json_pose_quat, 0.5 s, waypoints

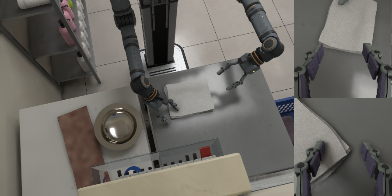R 536 -82 32, 49 50 -71, 67 -74 -5, 65. L 466 174 144, 14 -73 -67, -98 -20 1, 70. Camera 867 -201 1196, -35 2 -94, 21 98 -6
{"right": {"position": [0.536, -0.082, 0.032], "rotation": [0.160, -0.866, -0.326, -0.343], "gripper": 0.065}, "left": {"position": [0.466, 0.174, 0.144], "rotation": [0.263, 0.708, -0.577, 0.310], "gripper": 0.070}}

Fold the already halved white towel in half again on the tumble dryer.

{"right": {"position": [0.482, -0.142, 0.032], "rotation": [0.108, -0.909, -0.172, -0.364], "gripper": 0.058}, "left": {"position": [0.465, 0.174, 0.144], "rotation": [0.262, 0.708, -0.577, 0.311]}}
